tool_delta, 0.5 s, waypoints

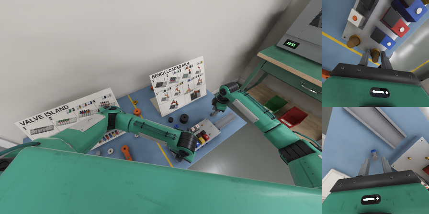R 361 660 445, 0 100 0, -20 0 -98, 36. L 101 668 158, 0 100 0, 85 0 -53, 34. Base. Camera 715, 0 81 59, 100 0 0

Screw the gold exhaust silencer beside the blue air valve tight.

R500500500500500500500 L500500500500500407483 B500500500
